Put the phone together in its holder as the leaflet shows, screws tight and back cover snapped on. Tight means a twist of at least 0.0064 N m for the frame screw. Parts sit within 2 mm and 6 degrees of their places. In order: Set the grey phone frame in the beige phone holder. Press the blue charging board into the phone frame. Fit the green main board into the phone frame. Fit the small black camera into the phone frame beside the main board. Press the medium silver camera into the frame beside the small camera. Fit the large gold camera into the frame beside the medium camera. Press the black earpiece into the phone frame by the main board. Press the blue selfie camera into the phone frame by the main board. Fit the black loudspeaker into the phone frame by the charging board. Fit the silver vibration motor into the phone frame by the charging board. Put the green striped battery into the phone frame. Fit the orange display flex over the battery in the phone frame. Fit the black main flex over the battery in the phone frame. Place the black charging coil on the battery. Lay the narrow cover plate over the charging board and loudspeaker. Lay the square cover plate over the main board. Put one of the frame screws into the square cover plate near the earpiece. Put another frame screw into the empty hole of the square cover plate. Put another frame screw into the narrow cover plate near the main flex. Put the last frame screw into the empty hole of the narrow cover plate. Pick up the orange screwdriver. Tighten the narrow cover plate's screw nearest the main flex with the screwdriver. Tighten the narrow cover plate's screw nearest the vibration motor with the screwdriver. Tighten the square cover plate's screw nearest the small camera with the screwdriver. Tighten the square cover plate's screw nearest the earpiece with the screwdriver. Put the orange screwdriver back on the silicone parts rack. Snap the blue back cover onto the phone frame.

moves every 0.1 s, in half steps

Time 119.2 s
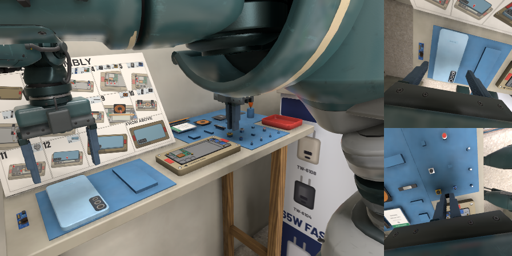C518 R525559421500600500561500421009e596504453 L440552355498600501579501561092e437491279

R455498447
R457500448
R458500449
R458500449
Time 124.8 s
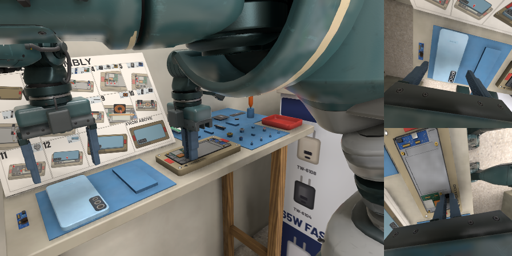C518 R495563386500600500561500421009e554510435 L440552355498600501579500561092e437491279

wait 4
R502500501
hold
hold
hold
R499500502500500500505
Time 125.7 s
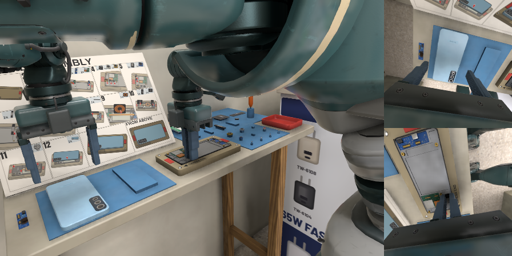C518 R496563386500600500561500421009e554510435 L440552355498600501579500561092e437491279

hold
R498500499
hold
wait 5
R500498500
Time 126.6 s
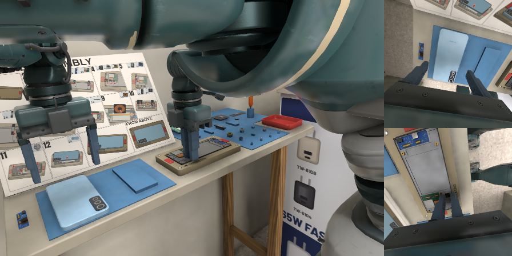C518 R495563386500600500561500421014e554510435 L440552355498600501579500561092e437491279

R500496500
R502494501
R502494501
R503496502
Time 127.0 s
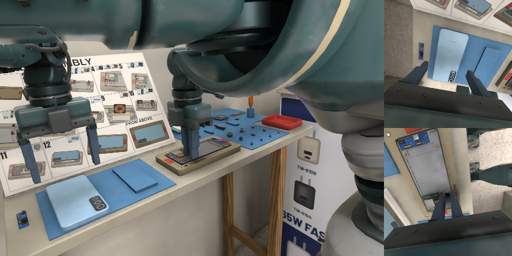C518 R496562387500600500562500421014e554509436 L440552355498600501579500561092e437491279

R503496502
R503498502
hold
hold
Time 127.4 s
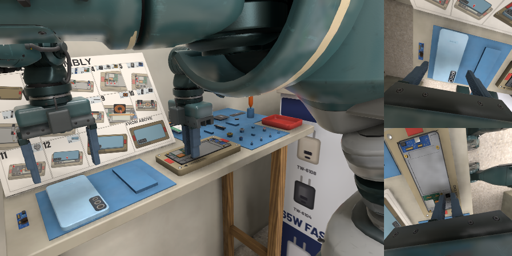C518 R496562387500600500562500421014e555509436 L440552355498600501579500561092e437491279

R500500500
hold
hold
hold
R500500500500500500486
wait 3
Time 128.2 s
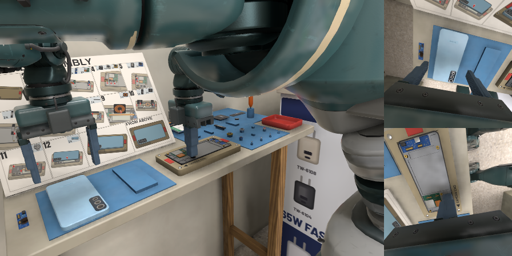C518 R496562387500600500562500421000e555509436 L440552355498600501579500561092e437491279

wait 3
R502502501
hold
R500502500
hold
R498502499
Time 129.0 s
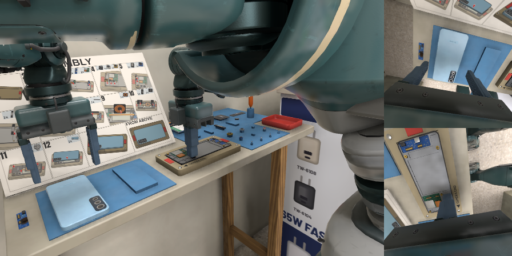C518 R496562387500600500562500421000e555509436 L440552355498600501579500561092e437491279

hold
R500502500
R500504500
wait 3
R502506501
hold
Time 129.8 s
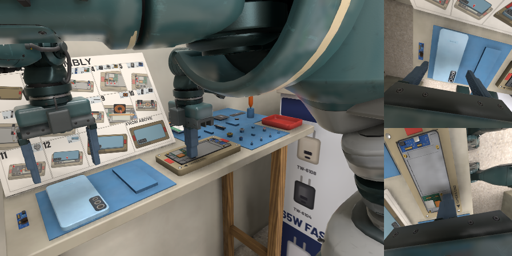C518 R496562387500600500562500421000e555509436 L440552354498600501579500561092e437491279

hold
R502508501
hold
R500500500
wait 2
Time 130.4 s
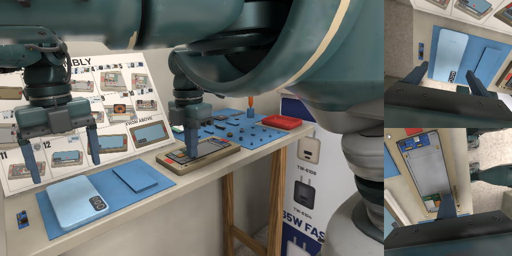C518 R496562387500600500562500421000e555509436 L440552355499600501579500561092e437491279

hold
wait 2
R502494501500500500524
R503486502
R508482509
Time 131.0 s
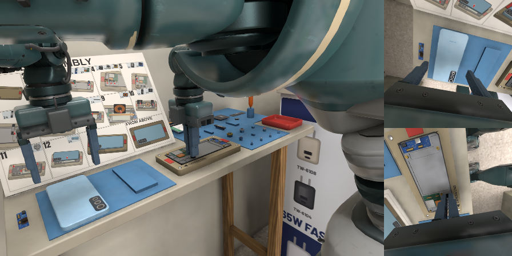C518 R496561387500600500562500421009e555509436 L440552355498600501579500561092e437491279

R514484515
R516484519
R518484523
R525490534
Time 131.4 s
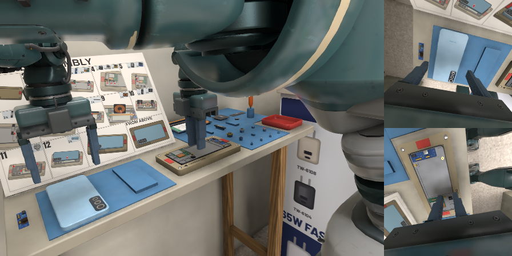C518 R499558390500600500562500421024e559507440 L440552355499600501579500561092e437491279

R535498544
R539500549
R539500549
R539502549
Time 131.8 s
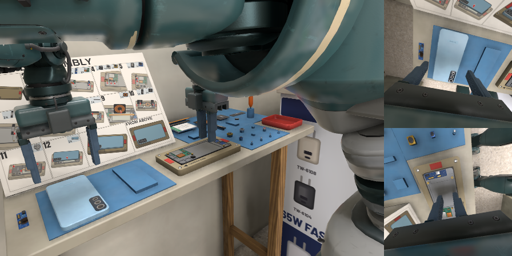C518 R507557401500600500562500421024e569506446 L440552355499600501579500561092e437491279

R539504549
R539502549
R539500549
R539500549
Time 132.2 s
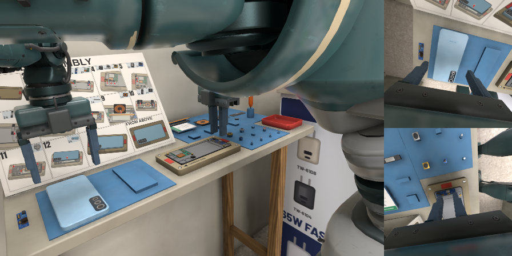C518 R516557411500600500562500421024e581505450 L440552355499600501579500561092e437491279

R539502549
R537502550501502498500
R537502550
R537500548
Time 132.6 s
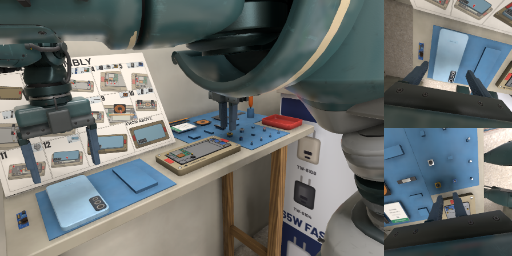C518 R524558422500600500561500421024e593504453 L440552355499600501579500561092e437491279

R538500546
R540500547
R538502546
R528508536
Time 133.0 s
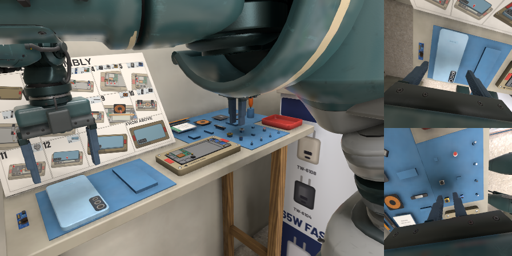C518 R532558432500600500561500421024e605503453 L440552355499600501579500561092e437491279

R518512523
R514514518
R514514518
R509512514
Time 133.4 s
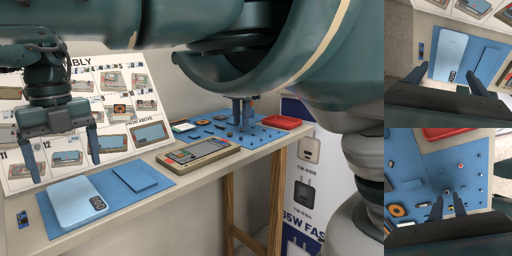C518 R535560436500600500561500421024e610503453 L440552355499600501579500561092e437491279

R505510506
R502506501
R502504501
hold
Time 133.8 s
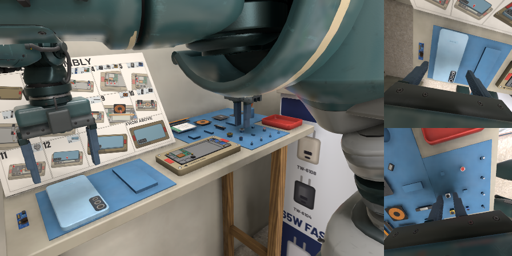C518 R536562437500600501561500421024e611504452 L440552355498600501579500561092e437491279

hold
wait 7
R500502500
R500506500
R498508499
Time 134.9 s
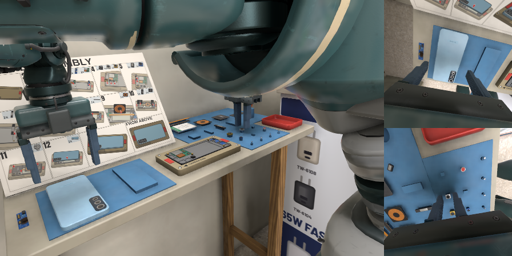C518 R536563437501600501561500421024e611504452 L440552355498600501579500561092e437491279

R498508499
R498506499
R499506502
R499506502
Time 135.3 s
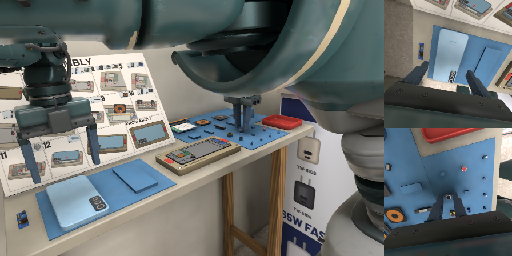C518 R536564437501600501561500421024e610505452 L440552355498600501579500561092e437491279

R500506500
hold
R500504500
R500504500
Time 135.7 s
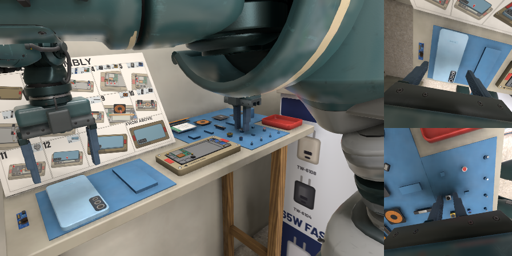C518 R536565437500600501561500421024e610505452 L440552355498600501579500561092e437491279

hold
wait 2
R500500500500500500485
hold
hold
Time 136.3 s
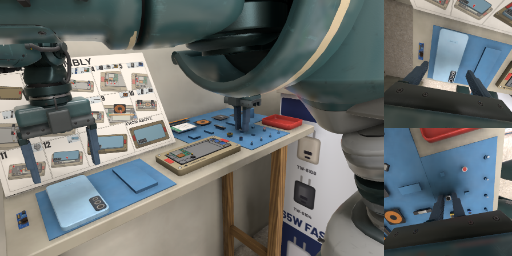C518 R536565437501600501561500421015e610505452 L440552355498600501579500561092e437491279

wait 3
R500500500500500500497
R500500500500500500497
R500500500500500500497
R500500500500500500497
R500500500500500500497
R500500500500500500497
R500500500500500500497
R500500500500500500497
R500500500500500500497
R500500500500500500497
R500500500500500500497
R500498500500500500497
R498494499500500500497
R498490499500500500497
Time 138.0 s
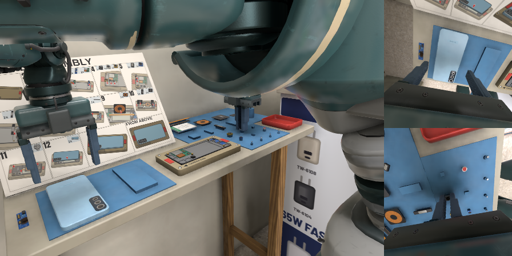C518 R536565437501600501561500421011e610505452 L440552355498600501579500561092e437491279

R500490500500500500497
R500490497500500500497
R495490494500500500497
R491488488500500500497
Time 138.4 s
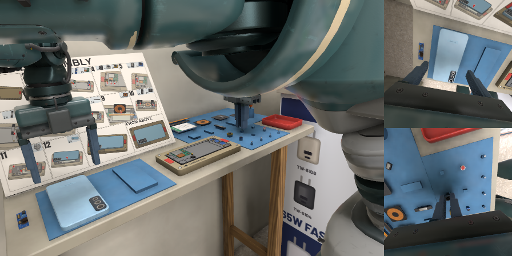C518 R535563436500600501561500421011e610504453 L440552355498600501579501561092e437491279

R490486487500500500497
R490486487500500500497
R490486487500500500497
R483490480500500500497
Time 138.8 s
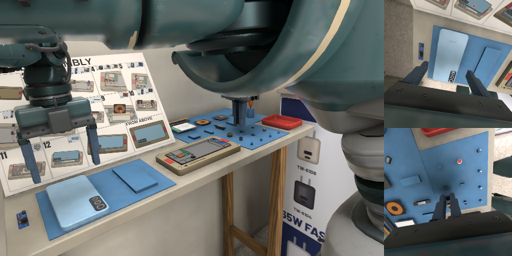C518 R533560434500600501561500421011e607504453 L440552355498600501579501561092e437491279

R471496466500500500497
R462500454
R460500450
R458500449
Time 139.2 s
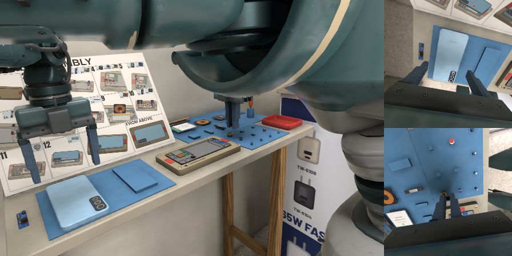C518 R526559425501600501561500421011e597505453 L440552355498600501579501561092e437491279

R458500449
R458500449
R459500447
R458498446
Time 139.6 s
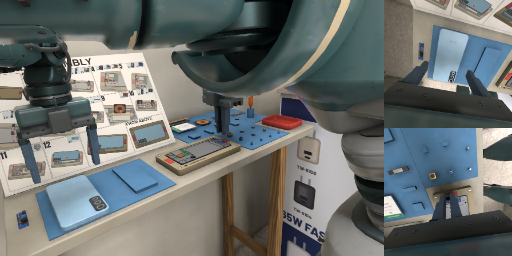C518 R517559414501600501561500421011e584507451 L440552355498600501579501561092e437491279

R457498448
R457498448499500502497
R457500448499500502497
R458500446500500500497
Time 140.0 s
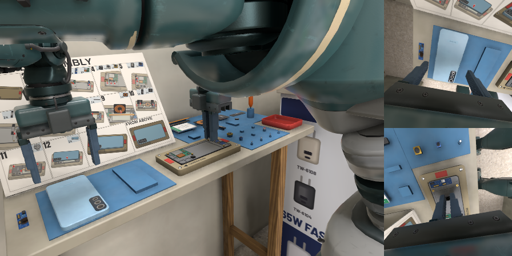C518 R508559403500600500561500421011e571508446 L440552355498600501579501561092e437491279

R459500447500498500497
R458500449499498502497
R460502450499500502497
R465504456500500500497
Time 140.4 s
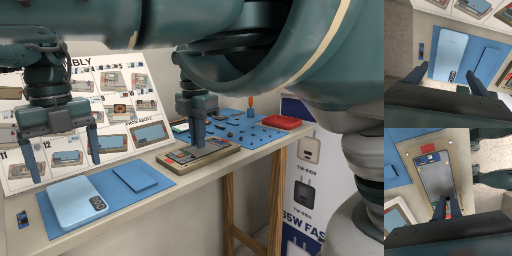C518 R499559392500600500561500421011e559509439 L440552355498600501579501561092e437491279

R476504469500500500497
R486504479500500500497
R489504482499500502497
R488506486499500502497
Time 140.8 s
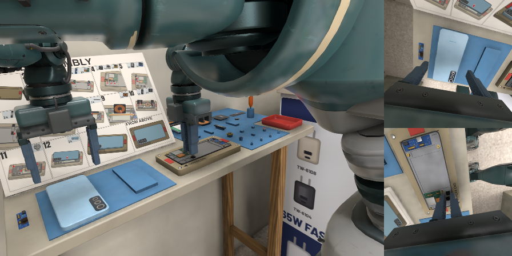C518 R495560387501600500561500421011e554509435 L440552355498600501579501561092e437491279

R493506492500500500497
R497504498500500500497
R498504499502500501497
R498506499500500500497
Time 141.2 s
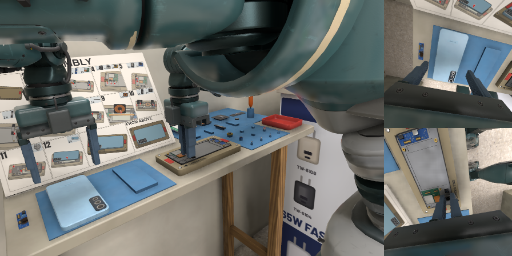C518 R494561385500600500561500421011e552510434 L440552355498600501579501561092e437491279

R500506500500500500497
R502504501500500500497
R502502501500500500497
R500502500500500500497
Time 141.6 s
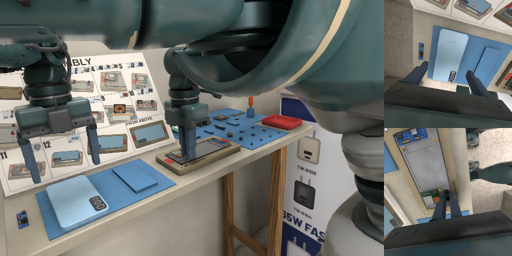C518 R494562385500600500561500421011e553510434 L440552355498600501579500561092e437491279

R500500500500500500497
R500500500500500500497
R500500500500500500497
R500500500500500500497
R500500500500500500497
R500500500500500500497
R500500500500500500497
R500500500500500500497
R500500500500500500497
R500500500500500500497
R498500499500500500497
R497502500500500500497
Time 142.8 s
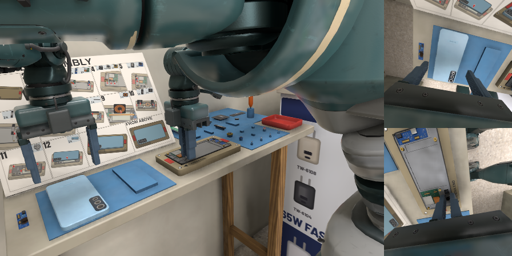C518 R494562385500600500561500421011e553510434 L440552355498600501579500561092e437491279

R497504500500500500497
R498504499500500500497
R498502499500500500497
R500502500500500500497
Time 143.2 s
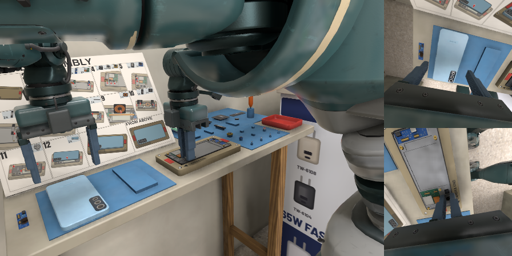C518 R493563385500600500561500421011e552510434 L440552355498600501579500561092e437491279

R500502500500500500497
R500502500500500500497
hold
hold
R500502500
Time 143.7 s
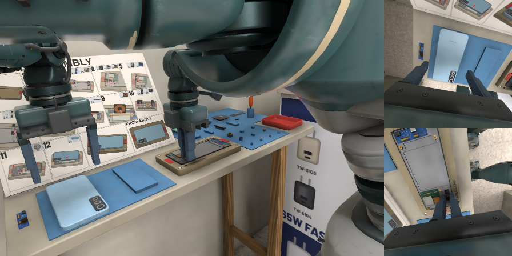C518 R493563385500600500561500421011e552511434 L440552355498600501579500561092e437491279

R502502501500500500497
R502502501500500500497
R500500500500500500497
hold
hold
R500502500
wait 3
R500504500
hold
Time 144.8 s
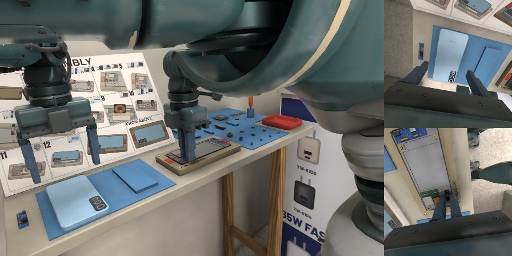C518 R493563385500600500561500421011e552511434 L440552355498600501579501561092e437491279

R500500500
hold
R500500500500500500497
hold
R500500500500500500497
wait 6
R500500500500500500514
R500500500500500500505
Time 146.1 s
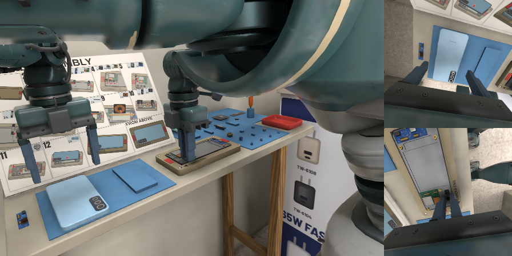C518 R493563385500600500561500421011e552511434 L440552355498600501579500561092e437491279

hold
hold
hold
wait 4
R500498500
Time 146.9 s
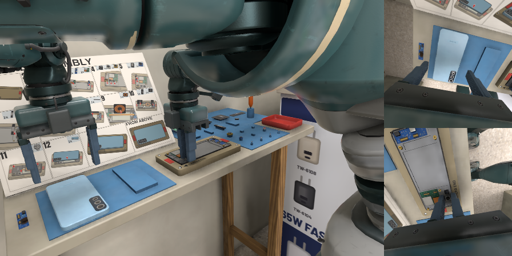C518 R493563385500600500561500421016e552511434 L440552355498600501579500561092e437491279

R500496500
R500494500
R500494500
R500494500
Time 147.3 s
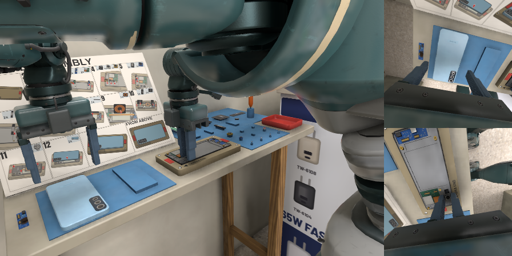C518 R493562385500600500561500421016e552510434 L440552355498600501579500561092e437491279

R500494500
hold
R500498500
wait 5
R500500500500500500484
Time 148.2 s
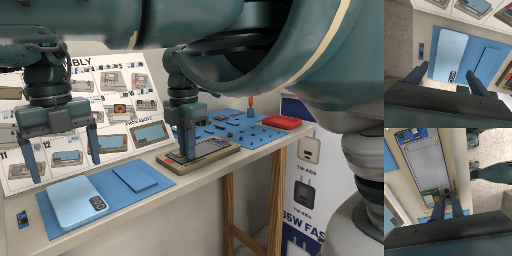C518 R493561385500600500561500421016e552510434 L440552355498600501579500561092e437491279

hold
hold
hold
hold
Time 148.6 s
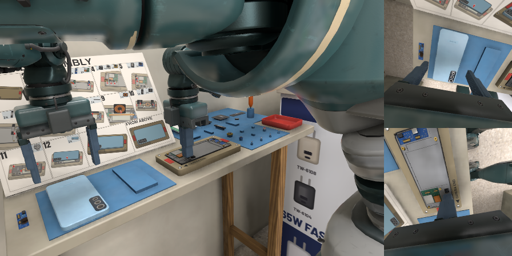C518 R493561385500600500561500421000e552510434 L440552355498600501579500561092e437491279

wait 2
R500502500
hold
R500502500
R500502500
hold
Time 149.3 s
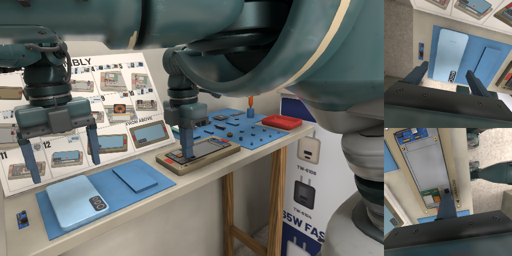C518 R493562385500600500561500421000e552510434 L440552355498600501579500561092e437491279

R500502500
R500502500
R500504500
hold
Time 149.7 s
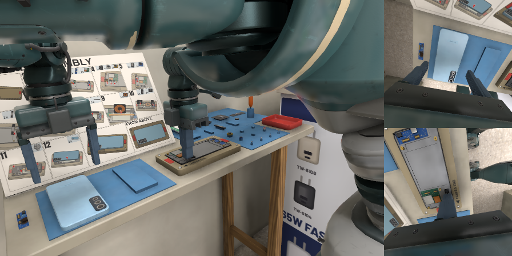C518 R493562385500600500561500421000e552510434 L440552355498600501579500561092e437491279

R502504501
hold
R500506500
hold
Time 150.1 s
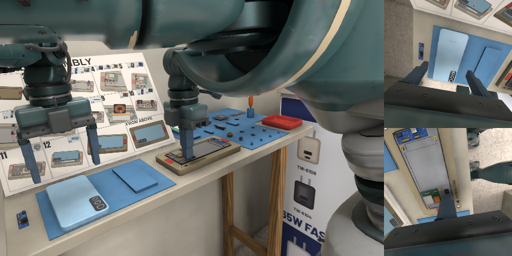C518 R493562385500600500561500421000e552510434 L440552354498600501579501561092e437491279

R500508500
hold
R500508500
R500500500
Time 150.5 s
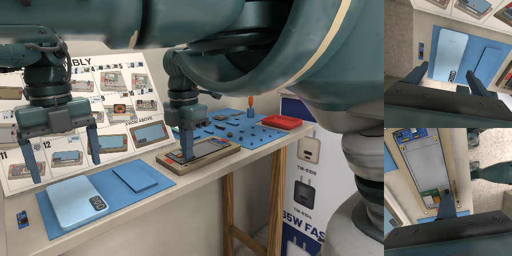C518 R493562385500600500561500421000e552510434 L440552354498600501579501561092e437491279

hold
hold
hold
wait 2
R500494500500500500526
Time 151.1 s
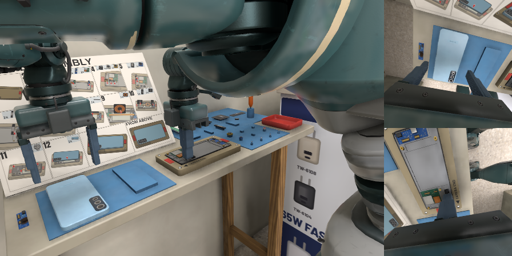C518 R493562385500600500561500421000e552510434 L440552355498600501579500561092e437491279

R502486501
R507480508
R512482517
R514484521
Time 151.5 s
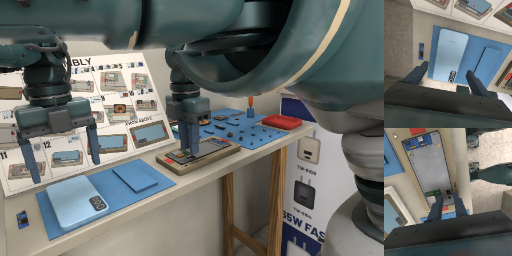C518 R495558387500600500561500421026e554508435 L440552355498600501579500561092e437491279

R516486525
R525490536
R534496548
R539500554
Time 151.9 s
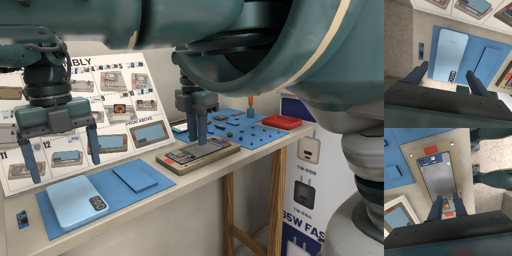C518 R501557396500600500561500421026e561507441 L440552355499600501579500561092e437491279

R539500554
R539500554
R541502555
R539502554
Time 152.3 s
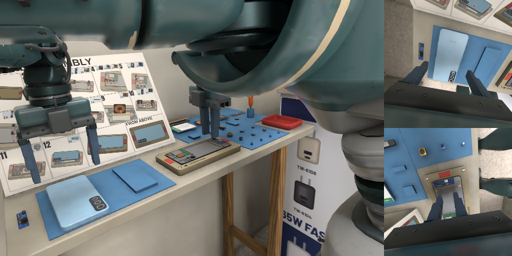C518 R509557406500600500561500421026e573506447 L440552355499600501579500561092e437491279

R538502553
R539504551
R541504553
R539502554
